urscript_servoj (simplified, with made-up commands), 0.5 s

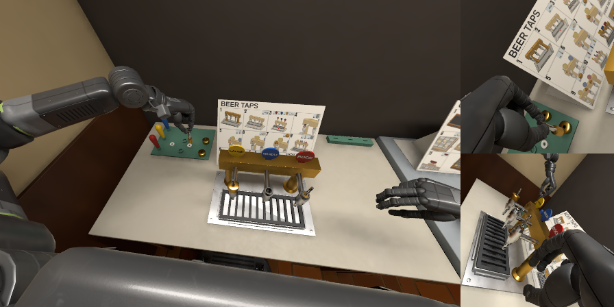R joints 107 114 -112 112 142 -71 -84, 251 -386 222, 14 38 -91, 31 86 40, 26, tips 15 26 124, 24 67 126, 7 68 126, -10 40 66, -21 39 60. L joints 92 64 -89 115 81 -56 17, 459 209 241, 0 0 -100, -80 60 0, 0, tips 16 -36 124, 16 -55 126, 6 -45 65, -11 -42 58, -22 -42 52. Torso joints 324. Base. Head 7 52. Camera 74 8 628, 60 7 -80, 12 -99 0
right: servoj([1.8735, 1.9919, -1.9579, 1.9465, 2.4755, -1.2444, -1.4717])
right: rq_move(185)
right: set_thumb([0.015, 0.026, 0.124])
right: set_index([0.024, 0.067, 0.126])
right: set_middle([0.007, 0.068, 0.126])
right: set_ring([-0.010, 0.040, 0.066])
right: set_little([-0.021, 0.039, 0.060])
left: servoj([1.6018, 1.1109, -1.5491, 2.0019, 1.4104, -0.9687, 0.2949])
left: rq_move(255)
left: set_thumb([0.016, -0.036, 0.124])
left: set_index([0.016, -0.055, 0.126])
left: set_middle([0.006, -0.045, 0.065])
left: set_ring([-0.011, -0.042, 0.058])
left: set_little([-0.022, -0.042, 0.052])
set_torso([0.324])
set_base([0.000, 0.000, 0.0000])
set_head([0.1188, 0.9021])

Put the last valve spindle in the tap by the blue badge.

right: set_thumb([0.015, 0.025, 0.124])
right: set_index([0.024, 0.066, 0.126])
left: servoj([1.6804, 1.0646, -1.5105, 2.1320, 1.5520, -1.0321, 0.2111])
left: set_thumb([0.016, -0.043, 0.122])
left: set_index([0.017, -0.047, 0.123])
left: set_ring([-0.010, -0.042, 0.058])
left: set_little([-0.021, -0.042, 0.052])
set_head([0.1164, 0.9017])
